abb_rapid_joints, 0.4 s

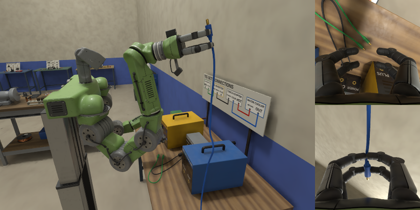R joints 31 48 75 70 145 109 57, 479 -432 880, 84 -50 22, 50 86 3, 0, tips 18 -9 132, 18 5 131, -18 12 129, -18 -14 130. L joints 3 -33 88 58 59 -147 -13, 443 218 137, 0 0 -100, -34 94 0, 37, tips 19 26 131, 18 -27 130, -18 -26 131, -18 26 131. Torso joints 747. Base. Camera 202 -925 877, 20 92 -35, 98 -22 -2
T_ROB_R: MoveAbsJ [31.1,47.8,74.8,69.8,145.4,109.3,56.9], vmax, fine, tool0;
T_ROB_R: g_MoveTo 0.0;
T_ROB_R: Set_thumb [17.7,-8.8,131.7];
T_ROB_R: Set_index [18.4,5.5,131.5];
T_ROB_R: Set_middle [-18.4,12.1,129.5];
T_ROB_R: Set_ring [-18.4,-13.6,129.8];
T_ROB_L: MoveAbsJ [3.0,-33.4,87.8,58.4,59.3,-147.4,-13.4], vmax, fine, tool0;
T_ROB_L: g_MoveTo 36.9;
T_ROB_L: Set_thumb [18.6,26.3,130.6];
T_ROB_L: Set_index [18.4,-26.6,130.5];
T_ROB_L: Set_middle [-18.4,-26.4,130.5];
T_ROB_L: Set_ring [-18.4,26.5,130.5];
Set_torso [747.2];
Set_base [0.0,0.0,0.0];

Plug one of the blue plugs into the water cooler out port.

T_ROB_R: MoveAbsJ [31.2,47.8,74.8,69.8,145.5,109.3,56.9], vmax, fine, tool0;
T_ROB_R: Set_thumb [18.2,12.1,114.2];
T_ROB_R: Set_index [18.4,-25.1,103.5];
T_ROB_R: Set_middle [-18.4,-15.3,108.0];
T_ROB_R: Set_ring [-18.4,16.2,107.7];
T_ROB_L: MoveAbsJ [3.0,-33.5,87.9,58.5,59.4,-147.4,-13.4], vmax, fine, tool0;
T_ROB_L: g_MoveTo 36.7;
T_ROB_L: Set_thumb [18.7,26.7,131.5];
T_ROB_L: Set_index [18.4,-26.8,130.7];
T_ROB_L: Set_middle [-18.4,-26.7,130.7];
T_ROB_L: Set_ring [-18.4,26.5,130.8];
Set_base [0.4,-11.0,-0.1];
